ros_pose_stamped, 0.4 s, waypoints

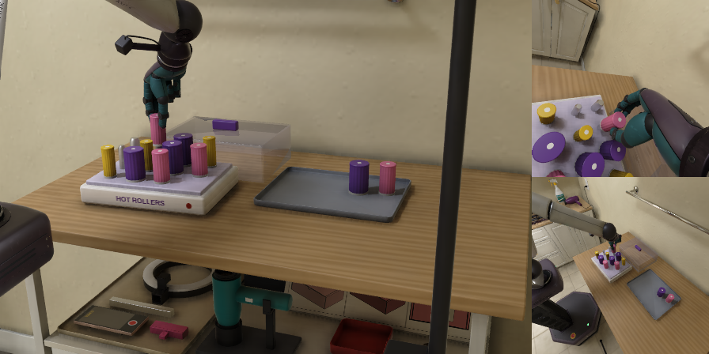R 545 -85 142, 1 2 -100, 71 70 2, 24, tips 16 27 124, 24 68 125, 7 65 125, -10 43 56, -22 42 51. Base. Camera -653 -699 488, 90 29 -34, 30 -95 -2
pose: {position: {x: 0.5454, y: -0.0846, z: 0.1417}, orientation: {x: -0.385, y: -0.923, z: -0.009, w: 0.000}}
gripper: {position: 0.0245}
thumb: {thumb_x: 0.0159, thumb_y: 0.0271, thumb_z: 0.1244}
index: {index_x: 0.0238, index_y: 0.0678, index_z: 0.1254}
middle: {middle_x: 0.0066, middle_y: 0.0654, middle_z: 0.1252}
ring: {ring_x: -0.0099, ring_y: 0.0432, ring_z: 0.0561}
little: {little_x: -0.0217, little_y: 0.0418, little_z: 0.0511}
base: {forward: 0.0000, left: 0.0000, turn_left: 0.000}

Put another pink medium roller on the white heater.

pose: {position: {x: 0.5448, y: -0.0844, z: 0.1284}, orientation: {x: -0.384, y: -0.923, z: -0.001, w: 0.000}}
gripper: {position: 0.0099}
thumb: {thumb_x: 0.0166, thumb_y: 0.0382, thumb_z: 0.1220}
index: {index_x: 0.0228, index_y: 0.0618, index_z: 0.1241}
middle: {middle_x: 0.0066, middle_y: 0.0604, middle_z: 0.1234}
ring: {ring_x: -0.0100, ring_y: 0.0434, ring_z: 0.0560}
little: {little_x: -0.0211, little_y: 0.0410, little_z: 0.0518}
base: {forward: 0.0004, left: 0.0001, turn_left: 0.000}
